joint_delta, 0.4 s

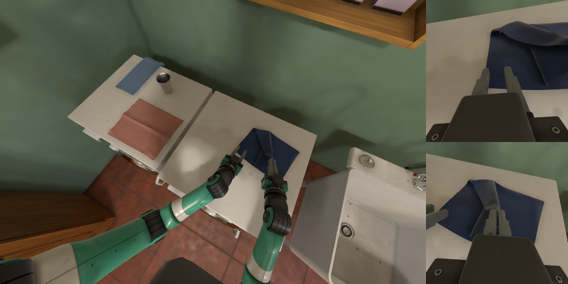R joints -7 4 106 6 -49 -6, 491 -126 79, 85 17 -50, 20 -98 -1, 2. L joints -30 12 87 -28 -47 33, 491 9 37, 84 -9 -53, -11 -99 0, 26. Torso joints 308. Base. Camera 249 26 669, 32 17 -93, 48 -88 0

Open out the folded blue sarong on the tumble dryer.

R499500499497500502499 L501503495506499497500 B500500500
